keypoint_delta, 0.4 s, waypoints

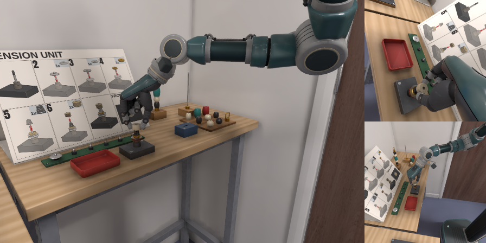R -120 221 634, -1 100 1, -100 -1 3, 8, tips 15 30 124, 15 62 125, 7 44 63, -10 42 56, -22 42 51. Base. Camera 1154, 1 31 95, 100 -2 0

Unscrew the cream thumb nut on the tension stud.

R501501501490499506508499491t501511497i502489497m500500500r500500500l501500501 B500500500
